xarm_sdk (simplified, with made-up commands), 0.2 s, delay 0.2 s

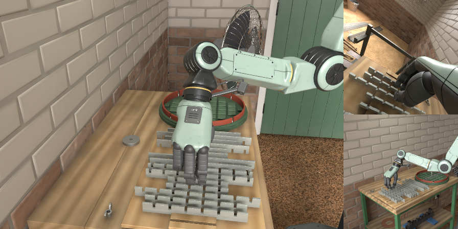R 626 175 79, -1 -1 -100, 40 92 -1, 8, tips 20 43 149, 30 70 150, 8 70 150, -13 48 80. Base. Camera 776 733 514, -14 -88 -44, -99 16 -1
arm.set_servo_cartesian([625.8, 175.3, 79.2, -179.4, 0.0, 156.3])
arm.set_gripper_position(59)
arm.move_thumb(19.5, 42.7, 148.9)
arm.move_index(30.3, 69.9, 150.1)
arm.move_middle(7.8, 69.7, 149.6)
arm.move_ring(-13.3, 48.5, 79.7)
base.move(0.0, 0.0, 0.0)

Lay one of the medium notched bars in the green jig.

arm.set_servo_cartesian([643.0, 221.4, 58.3, -179.9, 0.1, 161.1])
arm.set_gripper_position(56)
arm.move_thumb(19.7, 42.5, 148.7)
arm.move_index(30.3, 69.6, 150.5)
arm.move_middle(7.8, 69.9, 149.7)
arm.move_ring(-13.3, 48.5, 79.8)
